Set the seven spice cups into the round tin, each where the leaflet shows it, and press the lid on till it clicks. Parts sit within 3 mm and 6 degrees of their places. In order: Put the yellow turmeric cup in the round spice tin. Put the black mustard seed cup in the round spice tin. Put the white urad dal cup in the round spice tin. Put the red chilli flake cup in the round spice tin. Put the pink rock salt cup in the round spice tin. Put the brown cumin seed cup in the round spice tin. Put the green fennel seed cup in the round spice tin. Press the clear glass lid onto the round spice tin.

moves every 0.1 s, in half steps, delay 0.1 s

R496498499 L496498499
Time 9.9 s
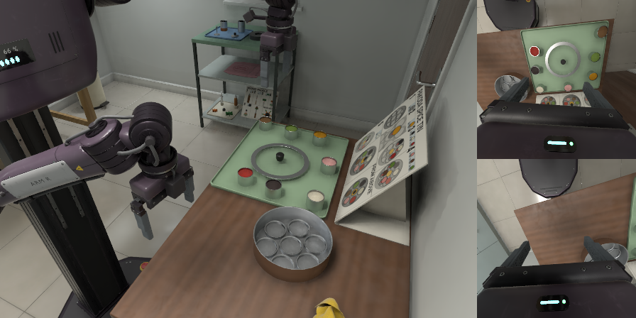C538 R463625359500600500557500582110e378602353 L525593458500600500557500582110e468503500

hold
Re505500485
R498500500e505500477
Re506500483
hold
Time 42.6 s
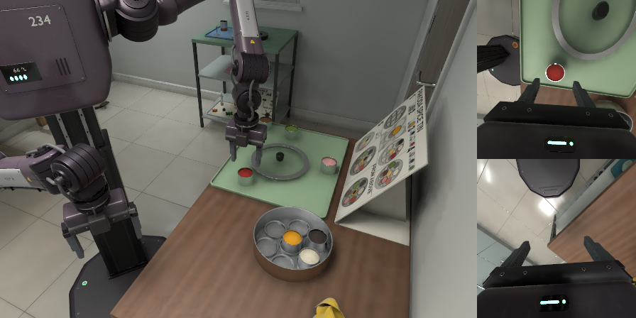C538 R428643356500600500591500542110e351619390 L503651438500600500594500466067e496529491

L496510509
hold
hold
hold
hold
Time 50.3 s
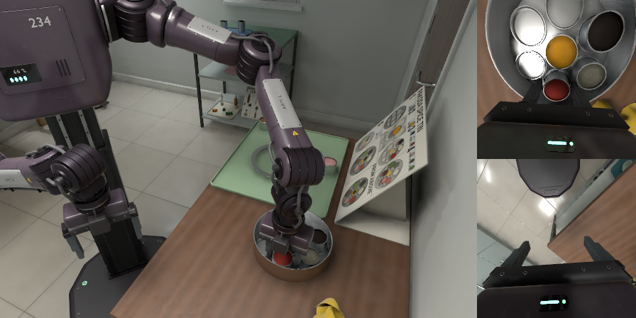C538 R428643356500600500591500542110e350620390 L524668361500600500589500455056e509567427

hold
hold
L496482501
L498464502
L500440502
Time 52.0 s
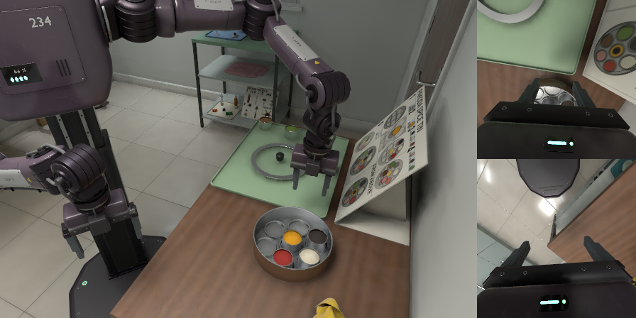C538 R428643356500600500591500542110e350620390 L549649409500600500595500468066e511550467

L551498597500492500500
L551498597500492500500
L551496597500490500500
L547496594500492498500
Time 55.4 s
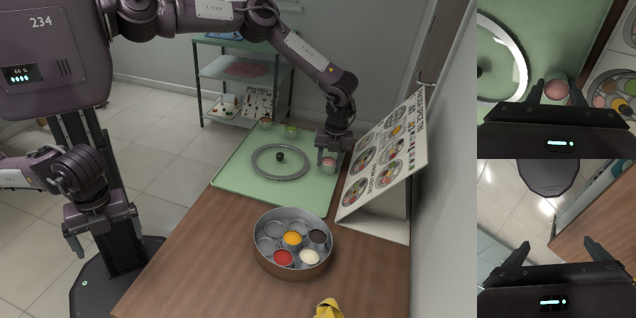C538 R429643356500600500591500542110e350620390 L572667452500600500598500479049e511554467

L488420499500506502500
L477424475500516500500
L464442449500528500500
L453466433500534500500
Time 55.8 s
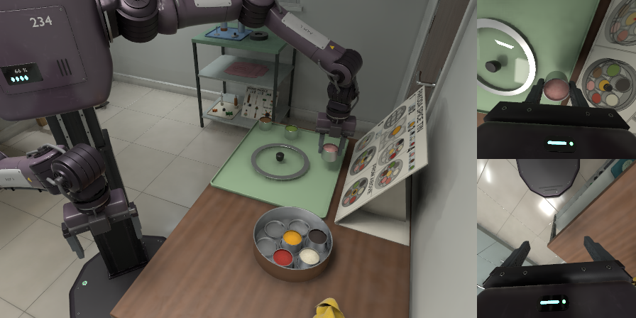C538 R428643356500600500591500542110e350620390 L570652450500600500596500473049e508547474

L446486427500536502500
L444498427500538502500
L446500429500538500500
L446500429500536500500
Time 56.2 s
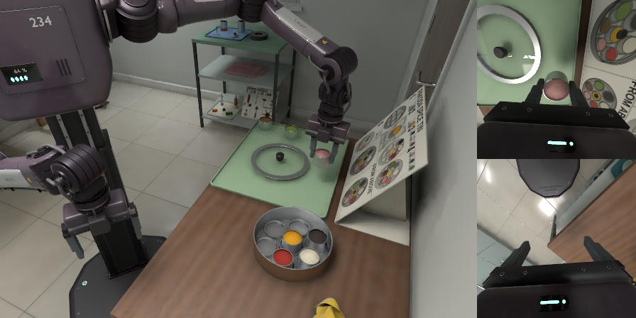C538 R429643356500600500591500542110e351619390 L558648432500600500583501445049e508545475

L446500429498536500500
L448498429498538500500
L445498431500538500500
L443498431500538500500
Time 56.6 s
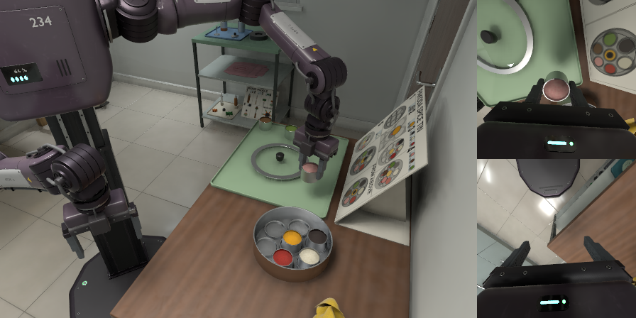C538 R428643356500600500591500542110e350619390 L547648416500600500564500423049e510548472

L443500431500536500500
L443500431500536500500
L446500429500538502500
L448498429500538500500
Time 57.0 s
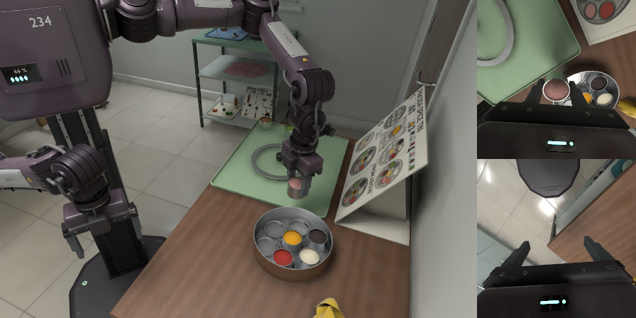C538 R428643356500600500591500542110e350620390 L536649403500600500543500410049e511551466

L446496429500536500500e509520447
L444496429500534500500
L445496431500532500500
L450502438500522500500
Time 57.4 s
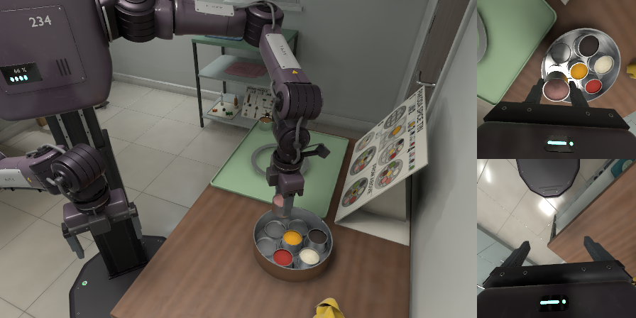C538 R429643356500600500591500542110e350619390 L525648387500600500516500401049e513556455

L462508449498510500500
L474512468
L483514484
L491508494500500500500
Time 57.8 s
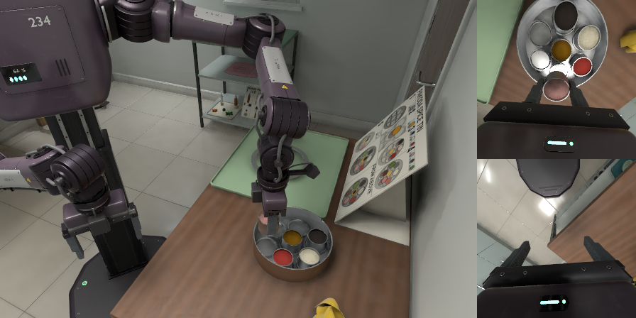C538 R428643356500600500591500542110e350619390 L516651375500600500506500400049e513561445

hold
hold
hold
L498508500
L500520500
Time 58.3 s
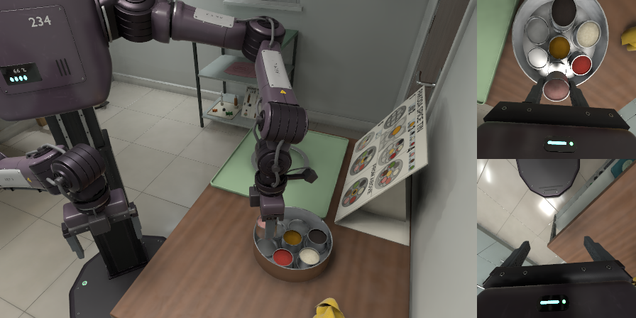C538 R428643356500600500591500542110e350619390 L515652374500600500505500400049e513562444

L500534502
L501544504
L497546503
L498538502
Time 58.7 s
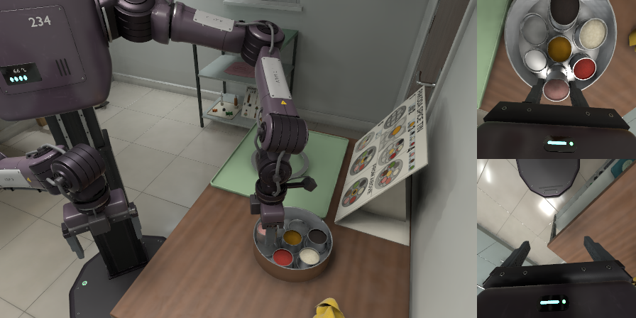C538 R428643356500600500591500542110e350619390 L516659374499600500505500400049e512564443

L498528502
L496518501
L496512501
L497510503
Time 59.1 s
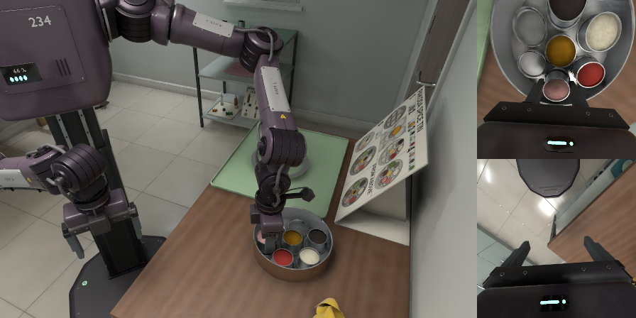C538 R429643356500600500591500542110e350619390 L516667374500600500506500400049e511567441

hold
L495500503
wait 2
L495496503500500500514
L495494503500500500507
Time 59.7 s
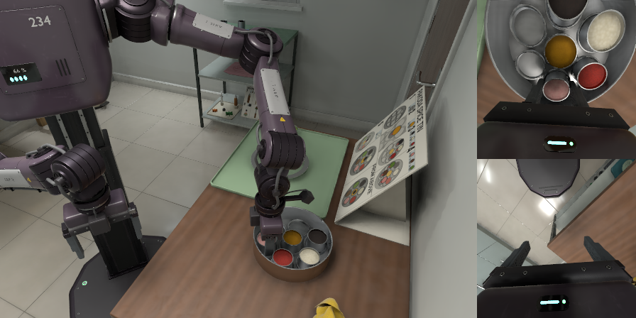C538 R429643356500600500591500542110e350619390 L516668374500600500506500400049e511567442

hold
hold
hold
hold
